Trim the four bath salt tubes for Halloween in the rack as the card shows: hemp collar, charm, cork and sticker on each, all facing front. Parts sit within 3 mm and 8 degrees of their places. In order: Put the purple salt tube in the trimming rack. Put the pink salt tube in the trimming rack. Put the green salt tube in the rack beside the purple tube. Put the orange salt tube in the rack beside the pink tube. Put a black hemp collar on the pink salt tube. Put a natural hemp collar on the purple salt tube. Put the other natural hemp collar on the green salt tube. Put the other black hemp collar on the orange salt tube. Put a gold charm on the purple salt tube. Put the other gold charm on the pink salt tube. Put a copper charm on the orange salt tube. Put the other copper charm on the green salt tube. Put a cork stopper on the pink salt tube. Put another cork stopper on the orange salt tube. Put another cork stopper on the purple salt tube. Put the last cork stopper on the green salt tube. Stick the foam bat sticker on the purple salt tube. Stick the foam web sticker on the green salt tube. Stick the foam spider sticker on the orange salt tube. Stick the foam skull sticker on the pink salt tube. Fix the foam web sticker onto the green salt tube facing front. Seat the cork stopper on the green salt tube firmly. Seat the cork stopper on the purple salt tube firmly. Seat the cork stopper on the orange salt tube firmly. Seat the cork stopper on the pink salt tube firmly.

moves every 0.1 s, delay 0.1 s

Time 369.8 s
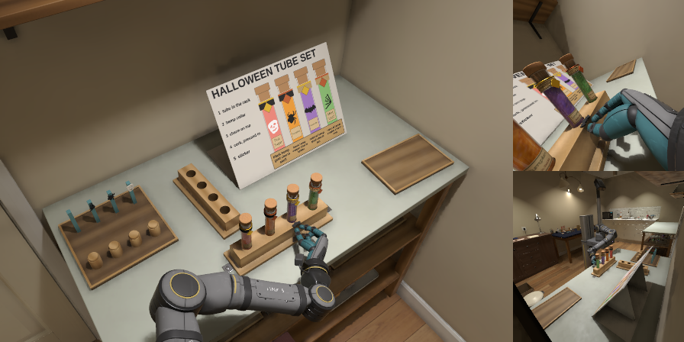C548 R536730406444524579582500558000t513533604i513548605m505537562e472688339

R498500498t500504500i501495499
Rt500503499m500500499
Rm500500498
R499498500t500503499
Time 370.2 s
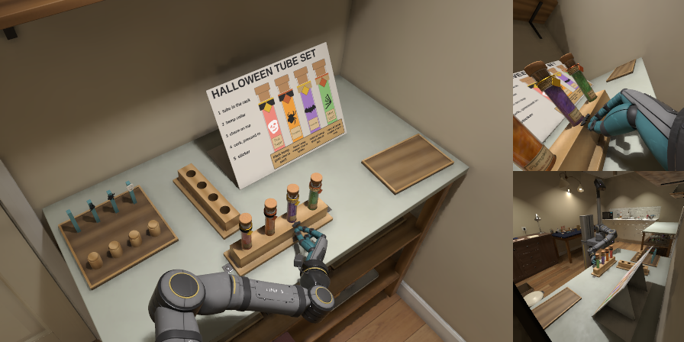C548 R535731406444524579582500558000t513535605i514544605m505537562e471688338

Rm500500498
R499497500
R499496500
R500496500m500500499
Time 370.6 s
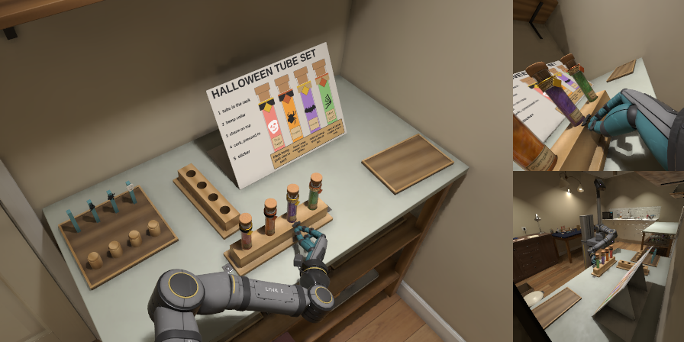C548 R535730406444524579582500558000t513535605i514544605m505537560e471688338

R500496501
R500497501i500497499
R500497501
R500497501
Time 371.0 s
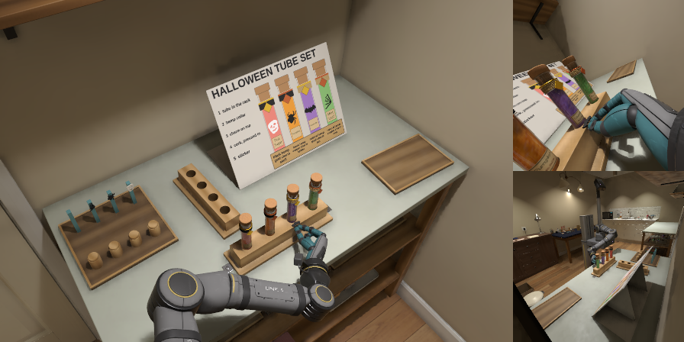C548 R535729406444524579582500558000t513535605i514544605m505537559e471687338

hold
hold
hold
hold
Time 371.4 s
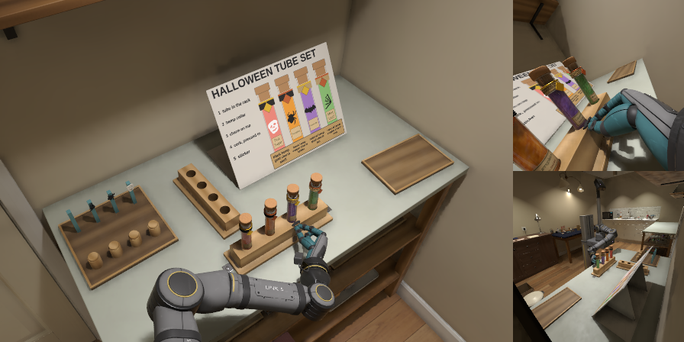C548 R535728406444524579582500558000t513535605i514544605m505537559e471687339

hold
hold
hold
hold
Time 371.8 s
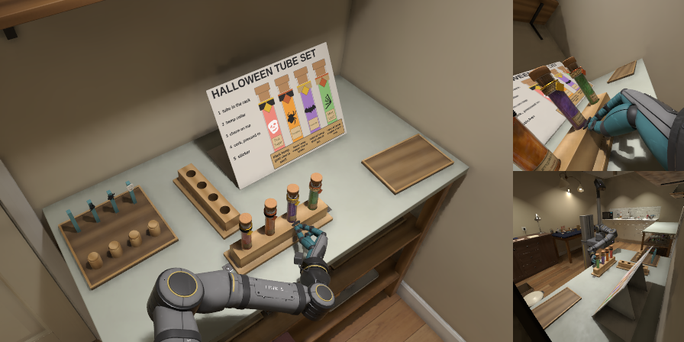C548 R535728406444524579582500558000t513535605i514544605m505537559e471687339

R500499500
R500497500
R500496500
R500496500
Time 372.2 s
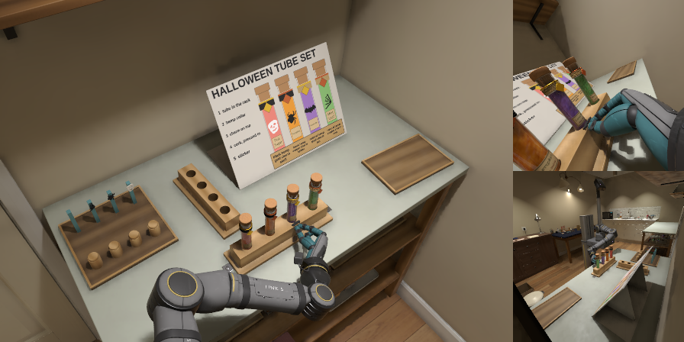C548 R535728406444524579582500558000t513535605i514544605m505537559e471687339

R500496501
R499496501
R499497502
R499497502
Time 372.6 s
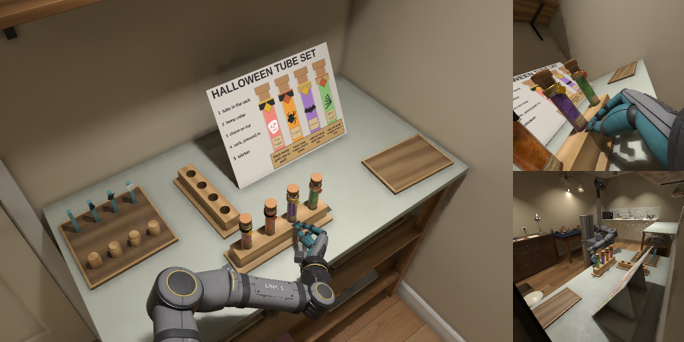C548 R535727406444524579582500558000t513535605i514544605m505537559e471686339

R499498503
R498498503
R498499503
R498499503
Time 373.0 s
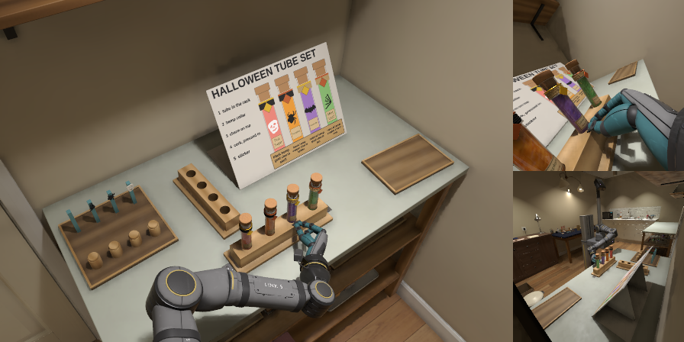C548 R535726407444524579582500558000t513535605i514544605m505537559e470685339

R498500503
R499500503
R499500503
R499500502
